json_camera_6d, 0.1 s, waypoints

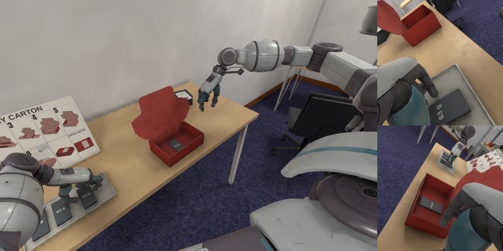R 100 -100 906, 0 78 62, -83 35 -44, 30, tips 22 23 153, 22 93 155, 9 54 93. L -407 274 692, -2 80 60, -73 40 -55, 34, tips 23 -20 139, 23 -96 141, 9 -54 92. Base. Camera 1480, -1 -78 -62
{"right": {"position": [0.100, -0.100, 0.906], "rotation": [0.560, 0.514, -0.650, -0.829, 0.349, -0.437], "gripper": 0.030, "thumb": [0.022, 0.023, 0.153], "index": [0.022, 0.093, 0.155], "middle": [0.009, 0.054, 0.093]}, "left": {"position": [-0.407, 0.274, 0.692], "rotation": [0.681, 0.452, -0.577, -0.732, 0.396, -0.554], "gripper": 0.034, "thumb": [0.023, -0.020, 0.139], "index": [0.023, -0.096, 0.141], "middle": [0.009, -0.054, 0.092]}, "base": [0.000, 0.000, 0.000]}

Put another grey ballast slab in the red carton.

{"right": {"position": [0.100, -0.101, 0.907], "rotation": [0.560, 0.514, -0.650, -0.829, 0.350, -0.437], "gripper": 0.030, "thumb": [0.022, 0.023, 0.153], "index": [0.022, 0.093, 0.155], "middle": [0.009, 0.054, 0.092]}, "left": {"position": [-0.407, 0.278, 0.695], "rotation": [0.681, 0.454, -0.575, -0.732, 0.397, -0.553], "gripper": 0.035, "thumb": [0.023, -0.020, 0.139], "index": [0.023, -0.096, 0.141], "middle": [0.009, -0.054, 0.093]}, "base": [0.000, 0.000, -0.001]}
